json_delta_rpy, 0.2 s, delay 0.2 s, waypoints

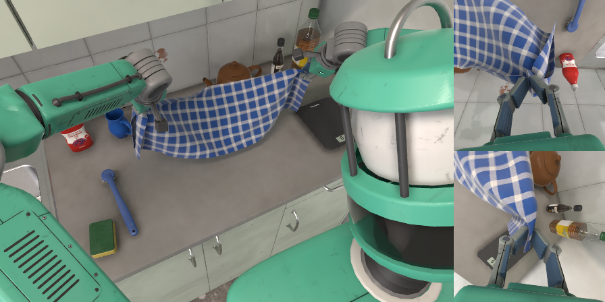R 613 -284 272, 57 2 -82, 67 -58 46, 4. L 618 185 313, 52 4 -85, -27 95 -12, 5. Base. Camera 12 226 884, 55 -24 -80, -40 -92 0

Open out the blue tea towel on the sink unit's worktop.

{"right": {"position": {"x": 81.8, "y": -12.6, "z": 14.6}, "rotation": {"roll": -3.5, "pitch": -14.2, "yaw": 4.6}, "grip": 0.00}, "left": {"position": {"x": 57.6, "y": 38.6, "z": -0.6}, "rotation": {"roll": 5.3, "pitch": -11.0, "yaw": -6.5}, "grip": 0.00}, "base": {"forward": 0.0, "left": -0.6, "turn_left": 0.0}}
